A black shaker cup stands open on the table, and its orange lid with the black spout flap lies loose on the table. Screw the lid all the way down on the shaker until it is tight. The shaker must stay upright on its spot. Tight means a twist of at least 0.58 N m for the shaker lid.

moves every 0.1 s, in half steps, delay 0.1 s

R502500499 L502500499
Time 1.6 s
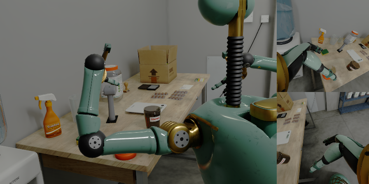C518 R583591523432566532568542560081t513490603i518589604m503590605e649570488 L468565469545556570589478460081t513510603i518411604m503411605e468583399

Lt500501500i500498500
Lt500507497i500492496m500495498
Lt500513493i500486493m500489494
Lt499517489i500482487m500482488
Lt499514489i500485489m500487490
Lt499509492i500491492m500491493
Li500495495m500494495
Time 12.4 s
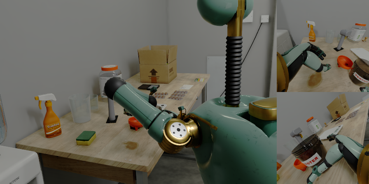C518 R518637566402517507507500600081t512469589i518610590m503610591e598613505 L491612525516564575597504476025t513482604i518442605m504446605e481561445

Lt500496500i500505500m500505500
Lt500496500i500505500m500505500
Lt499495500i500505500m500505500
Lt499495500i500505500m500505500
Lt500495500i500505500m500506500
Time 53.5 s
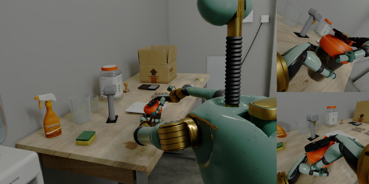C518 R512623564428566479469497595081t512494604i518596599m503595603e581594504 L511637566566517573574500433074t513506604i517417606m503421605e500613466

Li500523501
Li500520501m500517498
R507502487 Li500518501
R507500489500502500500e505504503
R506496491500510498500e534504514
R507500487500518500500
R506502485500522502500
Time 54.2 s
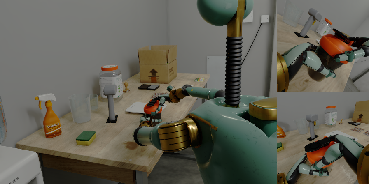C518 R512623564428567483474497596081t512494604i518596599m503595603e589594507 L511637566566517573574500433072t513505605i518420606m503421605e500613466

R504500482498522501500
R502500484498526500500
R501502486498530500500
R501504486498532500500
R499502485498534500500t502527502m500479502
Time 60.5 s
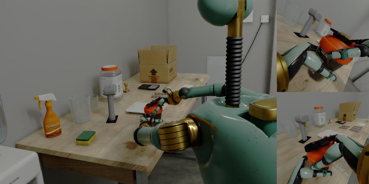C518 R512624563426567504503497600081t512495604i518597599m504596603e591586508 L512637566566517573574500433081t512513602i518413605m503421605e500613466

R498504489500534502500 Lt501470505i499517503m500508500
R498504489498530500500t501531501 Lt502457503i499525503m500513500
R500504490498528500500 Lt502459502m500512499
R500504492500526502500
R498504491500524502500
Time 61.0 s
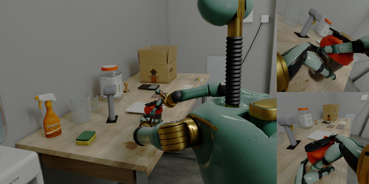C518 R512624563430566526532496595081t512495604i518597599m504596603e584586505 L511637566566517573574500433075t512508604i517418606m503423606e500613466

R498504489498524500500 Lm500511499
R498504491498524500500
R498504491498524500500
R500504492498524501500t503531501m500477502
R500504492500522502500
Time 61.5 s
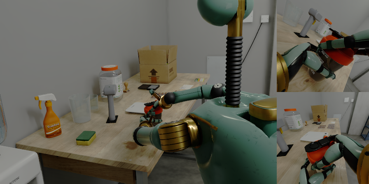C518 R511624563436566539550496587081t511495604i518597599m504596603e577587501 L511637565566517573574500433075t512507604i517418606m503423606e499613466

R499504494500520500500
R502504492500516500500 L507498496
Rt506531501
hold
Rt508531501i497485504m499477502
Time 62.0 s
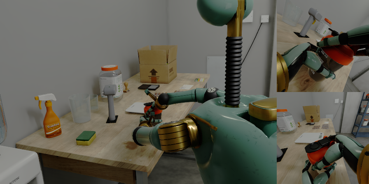C518 R511623564442566548561496579081t509495604i519597599m504596603e571590497 L511637565567517572573499432075t511507604i517417606m503423606e499612466

hold
R504506493500506502500 L507498496500494502500
R504506493500508502500
R502502492500510502500 L507498496501492502500
R502502492500510502500t508531501i496485504
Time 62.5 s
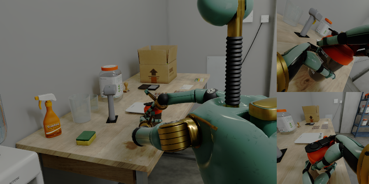C518 R511624564443566549562496578081t511495604i518597599m504596603e570590496 L511637565566517573574499433074t511507604i517417606m503423606e498613466

R507506489498510500500 L507500496501492502500
R511508488 L509500496501492502500
R513508489500506502500t511531501
R513508489500506502500
Lt500463501i501522502m500512498
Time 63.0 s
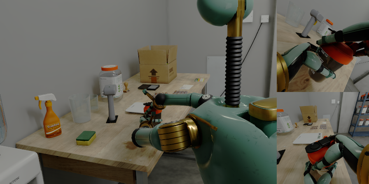C518 R510624564445566551566496575081t511495604i518597599m503596603e564594490 L511637565564517575576499435074t512507604i517417606m503423606e498613465

R511506490
hold
hold
R509504490498502501500t505517502i498492503m499487502e509496512
R511502490498500501500t500502500i500499500m500499500 L509500498501494502500
R511500490500498502500t500499500i500501499m500501499
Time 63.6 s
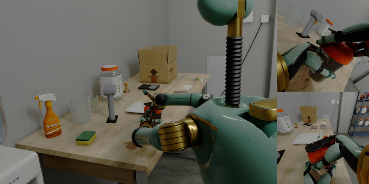C518 R510624564445566551565496576081t511495604i518597598m503596603e566592493 L511637565564517575576499435075t512507604i517417606m503423606e498613465

R511498490500498502500t501497500i500503498m500502498
R511496490500498502500t502497500i499503498m500503498 L507498497
R511494490t502493498i499507495m500505496 L505498495
R513486487500498500500t501485493i499509493m500512488
R519476482500496500500t502481489i500509494m500512488
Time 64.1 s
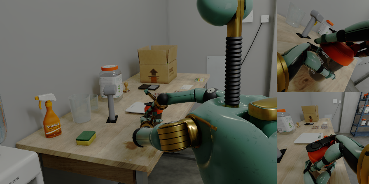C518 R511623563443566549563497578081t512489603i518604594m504603599e572588497 L511637566562517576577500437074t511507604i518418606m503423606e499614466

R531460474498492500500t500485490i500505497m500508492
R540446468498488500500t499492493i500501499m500500501
R543436465500482500500t500497497m500496504
R541436466500480500500
R526460477i500499501
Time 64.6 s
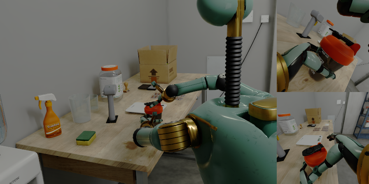C518 R519609555438566542553496584081t512471592i518610590m504610592e589573504 L511637566562517577578500437074t512507604i518418606m503423606e499614466

R511488490498496500500i500498502
hold
hold
R500500498
hold
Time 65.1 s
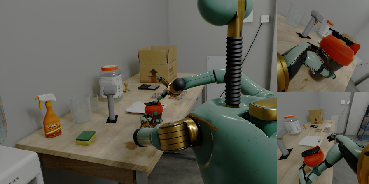C518 R521606553436566540551497586081t513471592i518608592m504609593e591571504 L512637566562517576578500437074t512507604i518418606m503423606e499614466

R516494493500494500500 Lt500481503i500510502m500506500
R542482485500488500500e556494513 Lt501500500i500499500m500501500
R562476480500484500500 Lt500501499i500498499m500498500
R571476477500482500500 L504494491t500502499i500497499m500497500
R567478477500482500500 Lt499503498i500496499m500496500
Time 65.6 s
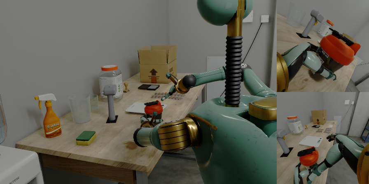C518 R532602550432566532540497591081t513471592i518608592m504609593e607568506 L511637566562517576578500437079t513511603i518416606m504421606e499613466

R559482477500484500500 L501494488t499506497i500488495m500488499
R544488479500488500500 L494494482t503517490i500481489m500480493
R531494483500492500500 L488492473t499514491i500483490
R517496488 L475490459t499508494m500486492
L462490444t499500499m500492495
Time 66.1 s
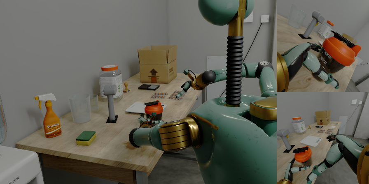C518 R543599545429566526531497595081t513471592i518608592m504609593e622568504 L508636561562517577578500437081t512527593i518398596m503400599e492612462

L454486434
L448478431t501499501
L454470434
L462466444
L474472461
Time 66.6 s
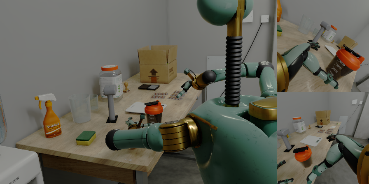C518 R543598545429566526531497595081t513471592i518608592m504609593e622568504 L495631545562517577578500438081t513525595i518396595m503396596e475605447

hold
hold
L504498499
hold
hold
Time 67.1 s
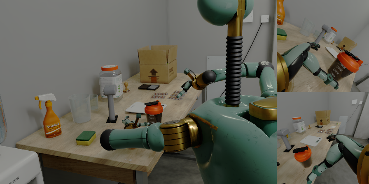C518 R543599545429566526531497595081t513471592i518608592m504609593e622568504 L494629543562517577578500437081t513525595i518396595m503396596e473604445

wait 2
R499498498 L501498496
R498498500
hold
L502498499
hold
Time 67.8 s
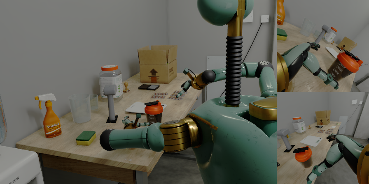C518 R542598545429566526531497595081t513471592i518608592m504609593e621568504 L493629543562517577578500437081t513525595i518396595m503396596e473604445

hold
hold
hold
hold
hold
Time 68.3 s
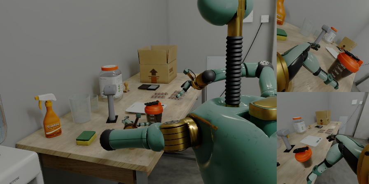C518 R543598545429566526531497595081t513471592i518608592m504609593e621568504 L493629543562517577578500437081t513525595i518396595m503396596e473604445

hold
hold
hold
hold
hold
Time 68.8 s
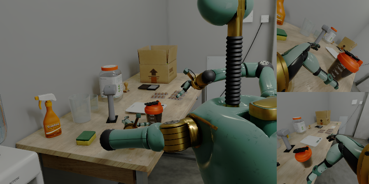C518 R543598545429566526531497595081t513471592i518608592m504609593e621568504 L493629543562517577578500437081t513525595i518396595m503396596e473604445

done
